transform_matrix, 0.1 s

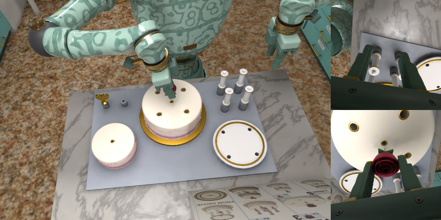R 440 -158 171, 4 22 -97, -98 17 0, 38. L 430 184 180, 0 0 -100, 98 -18 0, 44. Base. Camera 895 -256 784, -53 9 -84, 26 96 -6
right matrix: -0.171 -0.985 0.036 0.440 -0.959 0.175 0.223 -0.158 -0.226 0.004 -0.974 0.171; gripper: 0.038
left matrix: 0.175 0.984 0.002 0.430 0.984 -0.175 -0.001 0.184 -0.001 0.002 -1.000 0.180; gripper: 0.044
base: 0.000 0.000 0.000

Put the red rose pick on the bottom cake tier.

right matrix: -0.168 -0.985 0.047 0.440 -0.962 0.175 0.208 -0.157 -0.213 -0.010 -0.977 0.164; gripper: 0.033
left matrix: 0.175 0.985 0.002 0.430 0.985 -0.175 -0.001 0.184 -0.001 0.002 -1.000 0.180
